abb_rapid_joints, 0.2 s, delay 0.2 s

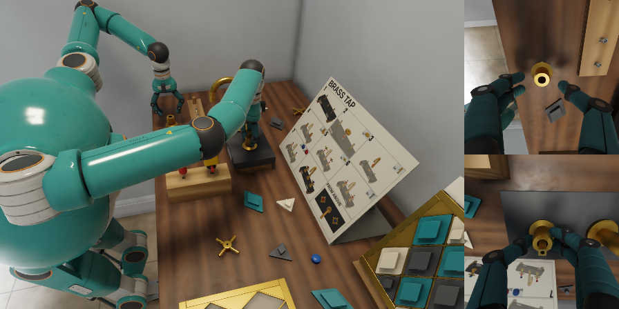R joints 111 14 -68 52 85 -95 -34, 556 87 94, 0 -1 -100, -8 100 -1, 22, tips 0 -20 145, 12 19 146, -12 19 146. L joints 108 117 -99 140 -87 71 39, 300 372 68, 0 0 -100, 100 -10 0, 53, tips 0 35 145, 12 -34 146, -12 -34 146. Torso joints 424. Base. Camera 348 -658 692, 15 74 -65, 98 -21 -2
T_ROB_R: MoveAbsJ [111.4,14.1,-67.7,51.8,84.8,-94.7,-33.8], vmax, fine, tool0;
T_ROB_R: g_MoveTo 22.0;
T_ROB_R: Set_thumb [0.0,-20.0,145.1];
T_ROB_R: Set_index [11.5,19.3,146.1];
T_ROB_R: Set_middle [-11.5,18.9,145.9];
T_ROB_L: MoveAbsJ [108.0,117.4,-99.3,140.4,-87.0,71.1,38.7], vmax, fine, tool0;
T_ROB_L: g_MoveTo 52.5;
T_ROB_L: Set_thumb [0.0,35.2,145.0];
T_ROB_L: Set_index [11.5,-34.4,146.4];
T_ROB_L: Set_middle [-11.5,-34.4,146.4];
Set_torso [424.3];
Set_base [0.0,0.0,0.0];

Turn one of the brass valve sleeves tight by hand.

T_ROB_R: MoveAbsJ [111.2,14.1,-67.4,52.2,84.5,-94.3,13.8], vmax, fine, tool0;
T_ROB_R: g_MoveTo 7.6;
T_ROB_R: Set_thumb [0.0,-2.6,138.2];
T_ROB_R: Set_index [11.5,7.2,142.2];
T_ROB_R: Set_middle [-11.5,8.4,142.0];
T_ROB_L: MoveAbsJ [108.0,117.4,-99.3,140.3,-87.0,71.1,38.6], vmax, fine, tool0;
T_ROB_L: g_MoveTo 52.3;
T_ROB_L: Set_thumb [0.0,35.3,144.9];
T_ROB_L: Set_index [11.5,-33.4,146.4];
T_ROB_L: Set_middle [-11.5,-34.3,146.4];
Set_base [0.0,-0.1,0.0];
